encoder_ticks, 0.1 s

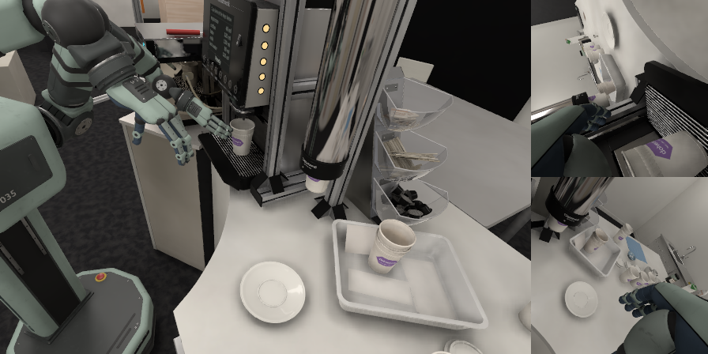R joints 156 -13 49 55 66 -50 -22, 516 23 345, 0 0 -100, 100 0 0, 81, tips 13 -10 103, 18 89 104, 3 89 105, -11 90 102. L joints 151 -5 -67 135 -71 20 -101, 443 415 165, 55 60 -58, -74 67 -1, 81, tips 13 27 93, 18 -105 94, 3 -106 95, -11 -106 92. Torso joints 680. Camera 785 -320 622, -18 76 -63, 95 30 9
3827,1900,2605,2676,2795,1479,1803,81,13,-10,103,18,89,104,3,89,105,-11,90,102,3770,1994,1282,3582,1242,2271,903,81,13,27,93,18,-105,94,3,-106,95,-11,-106,92,680

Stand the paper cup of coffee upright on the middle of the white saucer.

3827,1900,2605,2675,2795,1479,1803,81,13,-10,103,18,89,104,3,89,105,-11,90,102,3728,2083,1347,3559,1243,2404,776,81,13,19,98,18,-99,97,3,-102,97,-11,-105,92,680
